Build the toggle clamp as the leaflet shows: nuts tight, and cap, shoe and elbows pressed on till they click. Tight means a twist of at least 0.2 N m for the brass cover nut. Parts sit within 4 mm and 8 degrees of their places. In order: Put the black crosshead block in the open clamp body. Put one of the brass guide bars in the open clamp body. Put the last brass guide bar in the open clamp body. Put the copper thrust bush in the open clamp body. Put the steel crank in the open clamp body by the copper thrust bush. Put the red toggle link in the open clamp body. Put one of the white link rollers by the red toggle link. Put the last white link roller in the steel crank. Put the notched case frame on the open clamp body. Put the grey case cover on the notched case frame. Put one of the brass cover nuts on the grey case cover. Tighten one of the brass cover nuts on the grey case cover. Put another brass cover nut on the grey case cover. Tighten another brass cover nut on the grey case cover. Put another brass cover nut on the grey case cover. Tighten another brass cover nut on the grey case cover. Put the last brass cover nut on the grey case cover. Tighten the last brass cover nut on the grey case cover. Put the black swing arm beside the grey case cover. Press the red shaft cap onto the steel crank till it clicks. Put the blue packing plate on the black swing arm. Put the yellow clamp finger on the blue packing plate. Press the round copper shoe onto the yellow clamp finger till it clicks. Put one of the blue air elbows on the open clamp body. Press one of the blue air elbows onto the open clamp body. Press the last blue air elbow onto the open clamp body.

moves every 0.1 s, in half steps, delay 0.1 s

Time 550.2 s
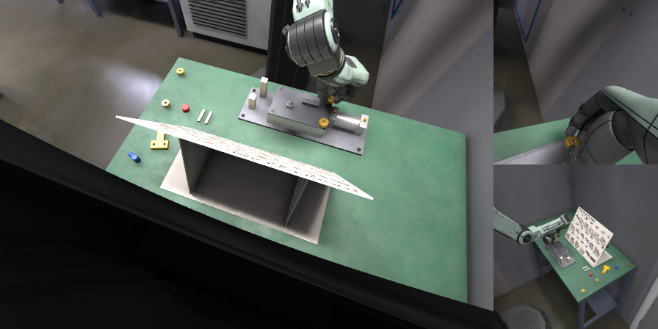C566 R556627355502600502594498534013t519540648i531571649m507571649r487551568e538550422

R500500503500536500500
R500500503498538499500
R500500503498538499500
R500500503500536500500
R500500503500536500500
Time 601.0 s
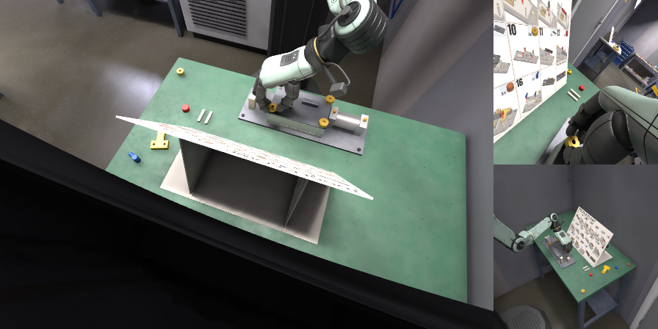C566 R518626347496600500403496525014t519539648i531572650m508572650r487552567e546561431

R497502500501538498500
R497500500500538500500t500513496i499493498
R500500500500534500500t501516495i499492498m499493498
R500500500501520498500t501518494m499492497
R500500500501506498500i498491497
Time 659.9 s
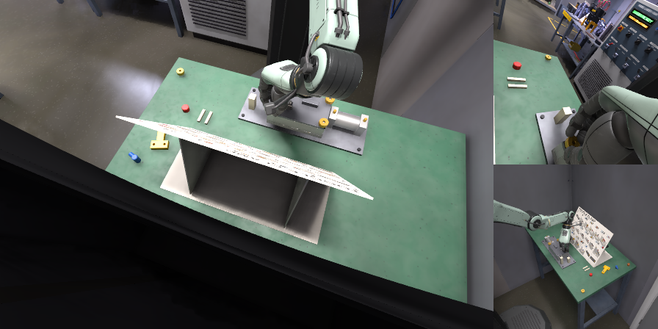C566 R517627346497600503463497593014t519539648i531571649m508572649r486552567e539537398

Rt502523492
hold
R502500501500500500500
hold
hold
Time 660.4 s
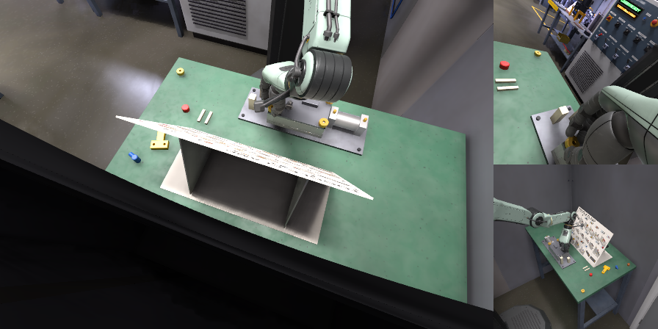C566 R517627347498600503475497597014t518539648i531571649m508572649r486552567e537534395

Rt502517495i498492498m500493497
Rt501506498i499497499m500498499
Rt500499500i500501500m500501500
hold
R502500501i500501500m500501500
Rt500500499i500501500m500501500
Rt500498500i500503500m500503500
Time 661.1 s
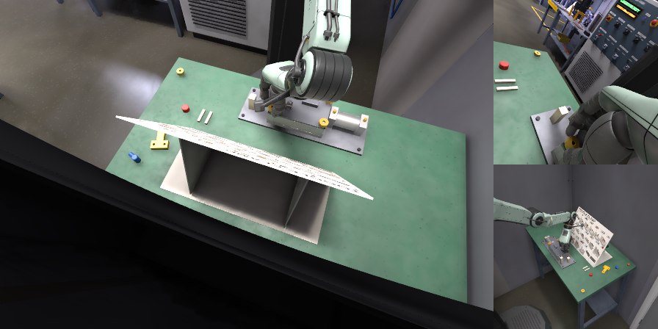C566 R517627347498600503475497597018t518536649i531573650m508574649r486552567e537534395

hold
Rt500499500i500502500
Ri500502500r500499502
Rm500501500r500498506
Rt501500500r500499506
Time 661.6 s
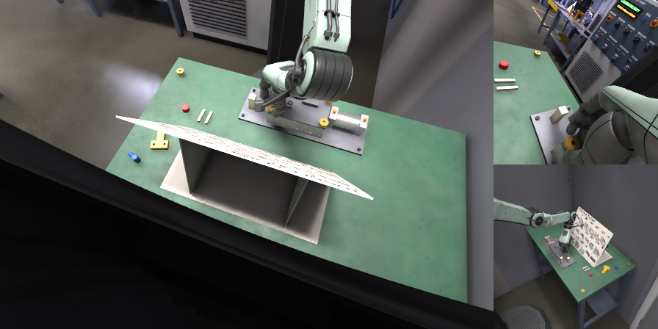C566 R517627347498600503475497597023t518535648i531576650m508576649r486552568e537534395

Ri500501500r501499507
R500498500500498500500r501499506
R500496500500484500500r500498505
R502494501500470500500
R500492503500464500500
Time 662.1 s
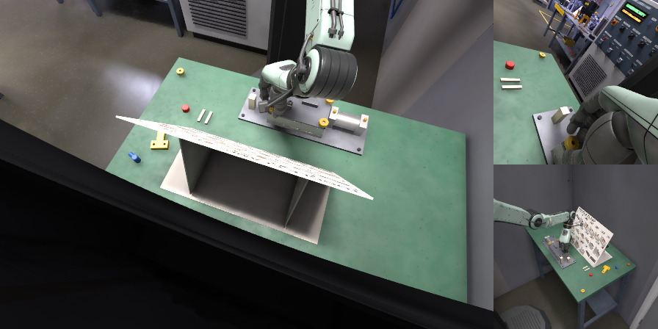C566 R517626346498600503470497595024t519535648i531577650m508577649r487549578e538536397

R500492503500462500500r500500501
R502498501500462500500
R500500500502462501500
R500500500500462503500
R502502501499464502500
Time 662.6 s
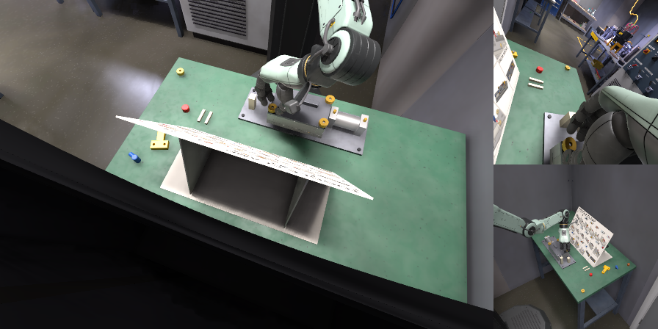C566 R517625347498600503438497579024t519535648i531577650m508577649r486549580e543547408

R500502503500464500500
R500500503500462500500
R500500500499464502500
R500500500499464502500
R500500500500462500500
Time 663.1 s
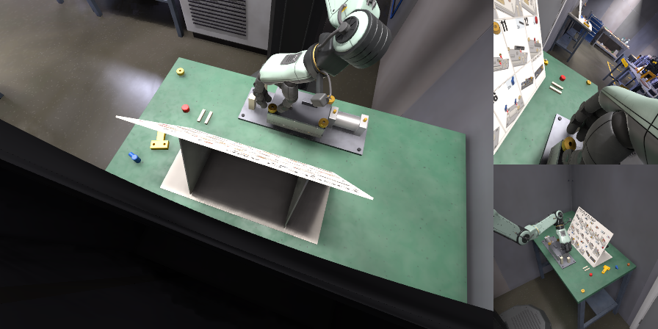C566 R518625347497600501413497549024t519535648i531577650m508577649r486549580e545555420

R502500501500464500500
R502500501498464499500
R499500502497464500500
R499500502499464502500
R502502501500462500500
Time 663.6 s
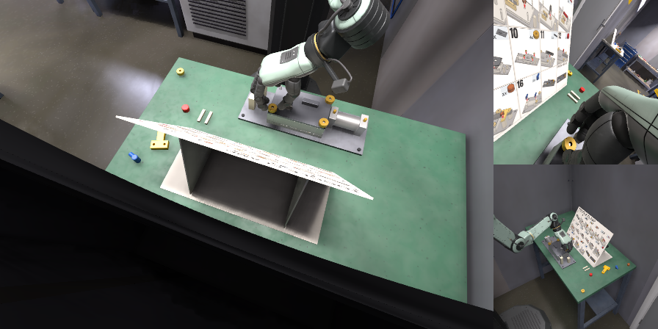C566 R518624347497600500401497515024t519535648i531577650m508577649r486549580e546562432

R500502500500462500500
R499500502499464502500
R499500502497464500500
R499500502498464499500
R499500502500464500500
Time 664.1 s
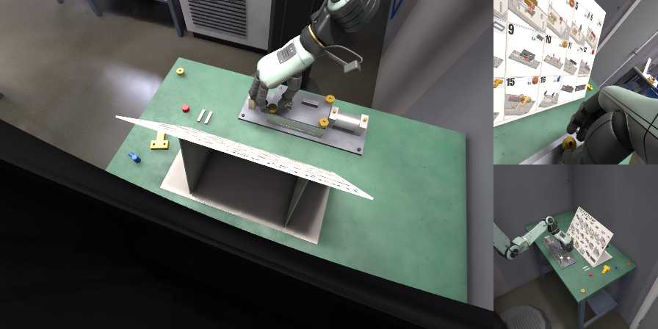C566 R518625348497600499402497479024t519535648i531577650m508577649r486549580e545566444

R502500501500464500500
R500502500498464499500
R500500500498462499500
R499500502500462500500
R499500502499464502500
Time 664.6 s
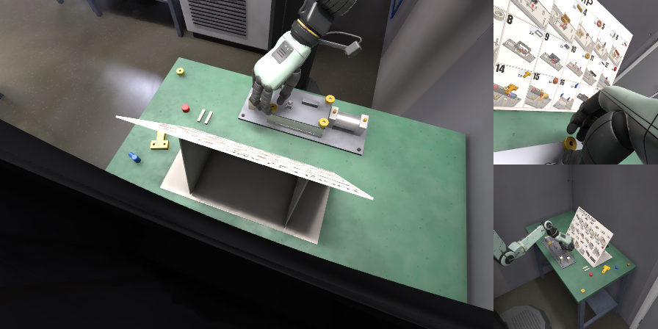C566 R519625348498600498414497448024t519535648i531577650m508577649r486549580e544569454

R499500502497464500500
R499500502498464499500
R499500502498464499500
R499500502500464500500
R500500500500462500500
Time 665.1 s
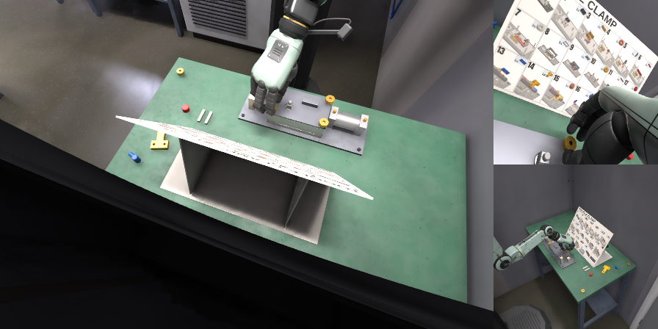C566 R518625349498600497441497419024t519535648i531577650m508577649r486549580e543570462

R500500500498462499500
R499500502498464499500
R497500500500464500500
R498500499500464500500
R500500500500464500500
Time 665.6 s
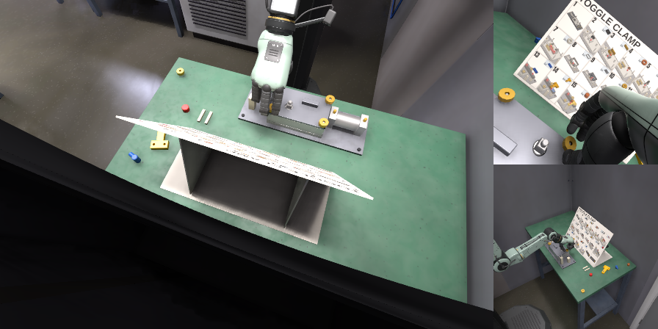C566 R518625349499600497470497405024t519535648i531577650m508577649r486549580e542570464

R499500502500462500500
R499500502501462498500
R498500499501464498500
R498500499500464500500
R500500500500462500500
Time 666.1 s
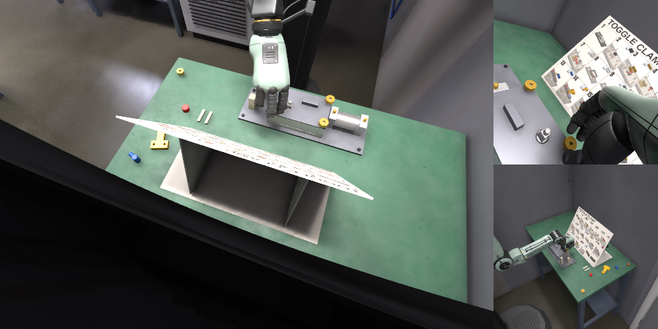C566 R518625349501600497509497400024t519535648i531577650m508577649r486549580e540569461

R499500502500462500500
R498500499500464500500
R498500499501464498500
R498500499501464498500
R498500499500464500500
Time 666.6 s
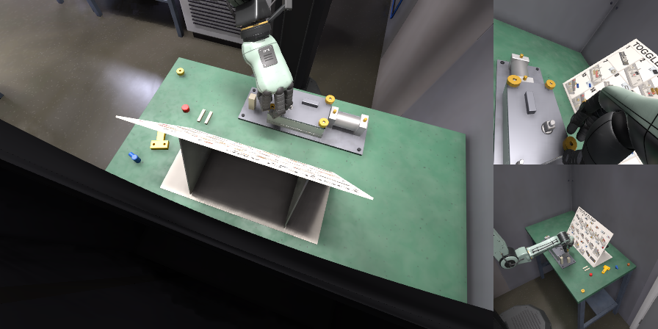C566 R517625349502600497544497410024t519535648i531577650m508577649r486549580e535568454

R500500500500462500500
R500500500501462498500
R500500500501464498500
R498498499500464500500
R498500499502464501500
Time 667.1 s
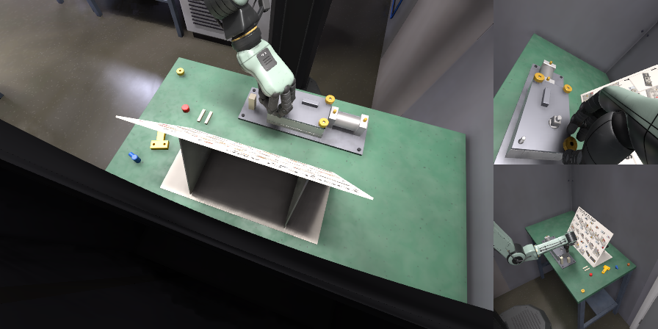C566 R517625349503600498570496429024t519535648i531577650m508577649r486549580e530565444

R498500499503464500500
R500500500501464498500
R500498500500464500500
R500500500500462500500
R498500499501462498500
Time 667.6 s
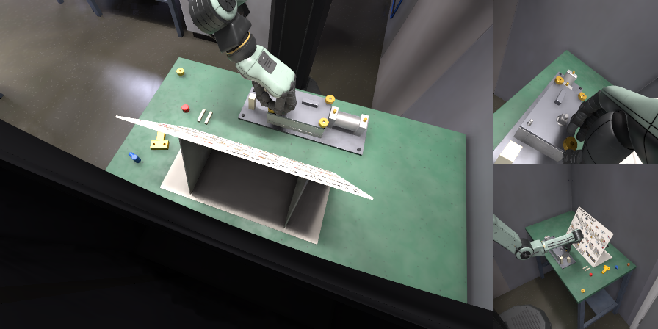C566 R516625349503600499591497458024t519535648i531577650m508577649r486549580e524560434

R498500499503464500500
R500498497502466501500
R501498498500480500500
R500498500500494500500
R500500503
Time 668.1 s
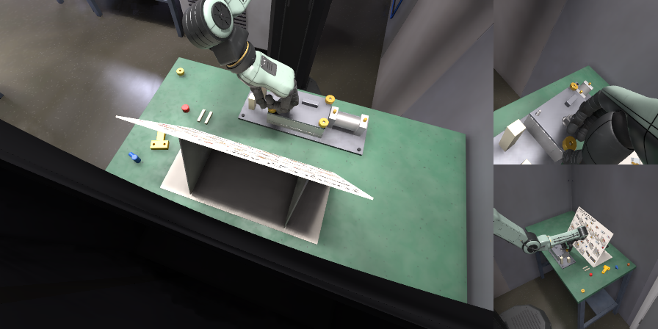C566 R516625348503600500599497488024t519535648i531577650m508577649r486549580e520554423

hold
hold
hold
R500500500500484500500
R500500500500468500500
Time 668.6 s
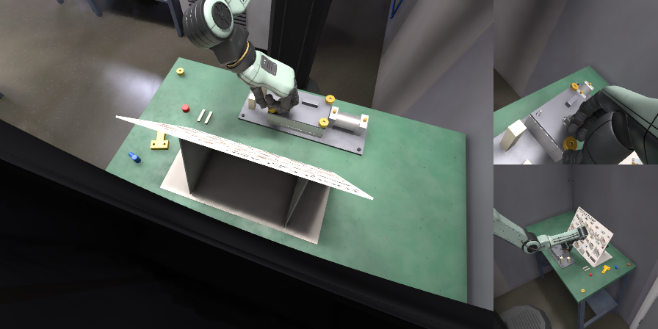C566 R516625349503600500599497490024t519535648i531577650m508577649r486549580e520554423

R500498497500464500500
R501500498500464500500
R501500498502462501500
R500502500502462501500
R501502498500464500500
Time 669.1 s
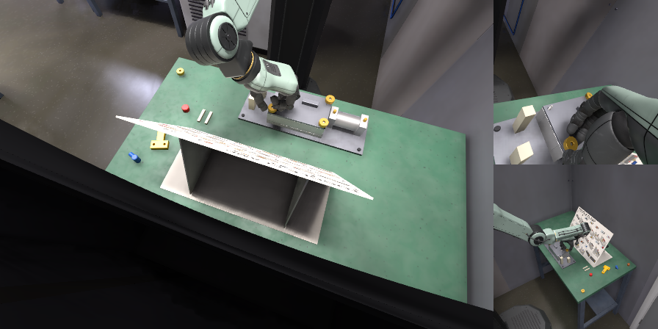C566 R516625348503600501598497522024t519535648i531577650m508577649r486549580e519547412

R501504498500464500500
R501504498500462500500
R500504500500466500500
R500502500502480501500
Rm501501501
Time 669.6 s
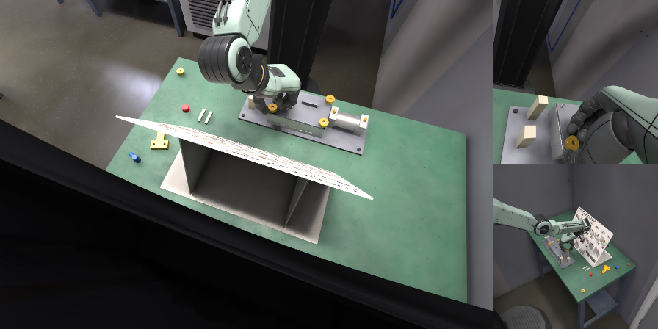C566 R516626348503600502583497556024t519535648i531577650m508577649r486549580e518536400

Rm501502501
R499500502500500500500
hold
hold
hold
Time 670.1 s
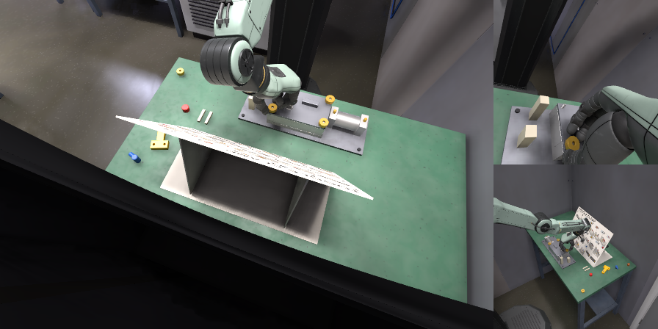C566 R516626348502600503582497557024t519535648i531577650m509578650r486549580e518534399

R501502498m500500501
R501504498t500503500i500496500m500496500
R501504498t500504500m500494499
Ri500495500m500494499
Rt500498500i500495500m499500500
